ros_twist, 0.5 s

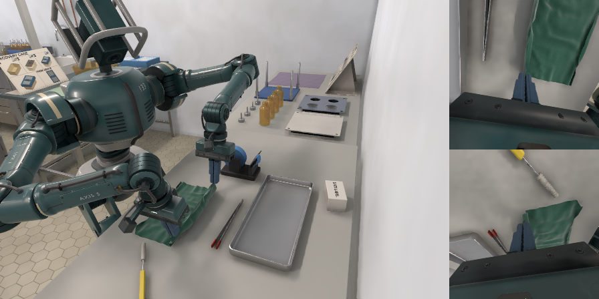R 480 -169 933, -7 24 -97, -96 -27 0, 2. L 419 59 933, 4 -18 -98, -96 -26 0, 2. Base. Camera 933 -485 1440, -57 67 -48, 77 63 -5

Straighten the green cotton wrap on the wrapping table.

right_twist: {linear: {x: 0.051, y: 0.013, z: -0.044}, angular: {x: 0.00, y: 0.00, z: 0.00}}
right_gripper: {position: 0.003}
left_twist: {linear: {x: 0.049, y: 0.014, z: -0.043}, angular: {x: 0.00, y: 0.00, z: 0.00}}
left_gripper: {position: 0.003}
cmd_vel: {linear: {x: 0.000, y: 0.000}, angular: {z: 0.000}}
